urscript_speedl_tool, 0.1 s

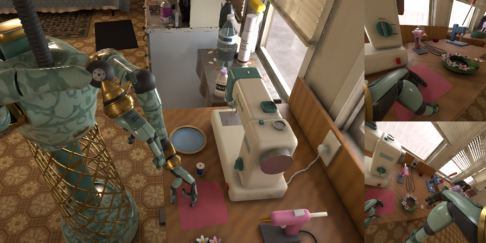R -74 494 400, 0 100 0, 77 0 -64, 81, tips 13 -10 103, 18 89 104, 3 90 105. L 18 789 437, -14 72 -68, -99 -10 9, 29, tips 13 -11 105, 13 -67 105, 5 -37 63. Camera 808, 1 70 71, 100 -2 0

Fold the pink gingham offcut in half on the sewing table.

speedl(in_tool([0.000, 0.000, 0.000, 0.00, 0.00, 0.00]), a=5) # right
rq_move(0) # right
set_thumb([0.000, 0.000, 0.000]) # right
set_index([0.000, 0.000, 0.000]) # right
set_middle([0.000, 0.000, 0.000]) # right
speedl(in_tool([-0.009, 0.000, 0.014, 0.00, 0.00, 0.00]), a=5) # left
rq_move(165) # left
set_thumb([0.000, 0.000, 0.000]) # left
set_index([0.000, 0.000, 0.000]) # left
set_middle([0.000, 0.000, 0.000]) # left
